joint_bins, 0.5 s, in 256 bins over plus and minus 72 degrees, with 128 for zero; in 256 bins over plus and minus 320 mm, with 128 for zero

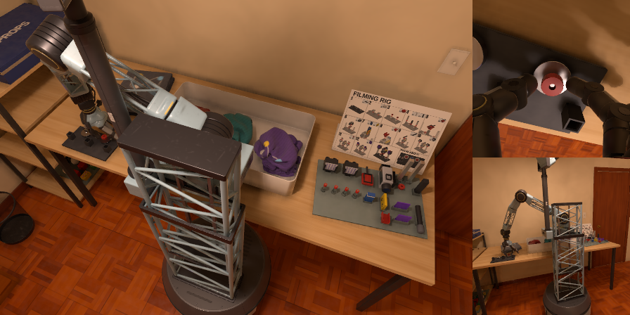R joints -96 55 -23 100 36 32 126, 196 659 47, 1 0 -100, 26 -97 0, 35, tips 0 -29 176, 30 114 166, 0 29 178, -30 110 168. Torso joints 580. Base. Camera -507 -310 1181, 57 22 -79, 36 -93 0

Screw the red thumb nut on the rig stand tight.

142 124 147 128 99 122 63 58 128 128 128 128 130 126 128 128 128 128 132 125 128 128 128 128
